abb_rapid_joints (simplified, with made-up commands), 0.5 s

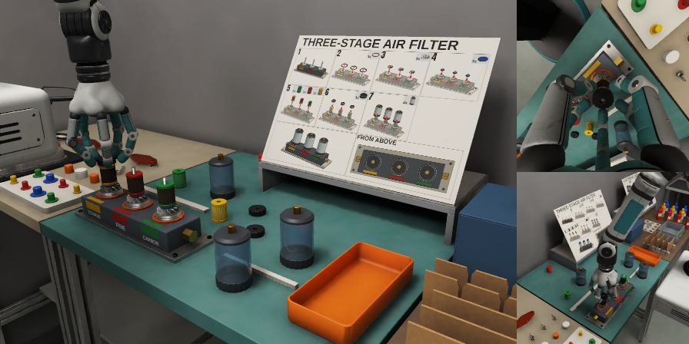R joints -27 21 135 0 23 37, 383 167 129, 0 0 -100, 99 -17 0, 42, tips 0 -29 147, 28 -9 146, 17 24 146, -17 24 147, -28 -9 147. Torso joints 805. Base. Camera -79 -615 391, 72 61 -33, 64 -77 -3
MoveAbsJ [-27.3,21.4,135.2,-0.4,23.4,37.1], v10, fine, tool0;
g_MoveTo 42.5;
Set_thumb [0.0,-29.2,146.6];
Set_index [27.9,-9.0,146.3];
Set_middle [17.1,23.8,146.3];
Set_ring [-16.9,23.7,146.9];
Set_little [-27.7,-9.1,146.8];
Set_torso [804.5];
Set_base [0.0,0.0,0.0];

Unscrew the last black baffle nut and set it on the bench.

MoveAbsJ [-27.2,21.5,135.1,0.2,23.2,95.5], v10, fine, tool0;
g_MoveTo 42.9;
Set_thumb [0.0,-29.1,146.0];
Set_index [28.5,-9.0,146.7];
Set_middle [17.1,24.1,146.8];
Set_ring [-16.8,23.6,146.9];
Set_little [-27.9,-9.3,146.9];
Set_base [0.2,0.0,0.0];
